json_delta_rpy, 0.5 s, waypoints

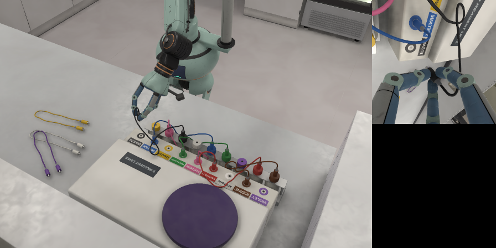R 660 239 218, 64 -19 -74, 72 -18 67, 11, tips 0 -15 145, 12 4 149, -12 4 149. Base. Camera 1342 798 1027, -62 -35 -70, -50 87 1

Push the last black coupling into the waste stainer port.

{"arm": {"position": {"x": -0.4, "y": -3.4, "z": -37.4}, "rotation": {"roll": -0.1, "pitch": -0.5, "yaw": 0.0}, "grip": 0.00, "thumb": {"thumb_x": 0.0, "thumb_y": 0.7, "thumb_z": -0.3}, "index": {"index_x": -9.7, "index_y": -2.3, "index_z": -4.3}, "middle": {"middle_x": 10.0, "middle_y": -2.2, "middle_z": -4.3}}, "base": {"forward": 0.0, "left": 0.1, "turn_left": 0.0}}
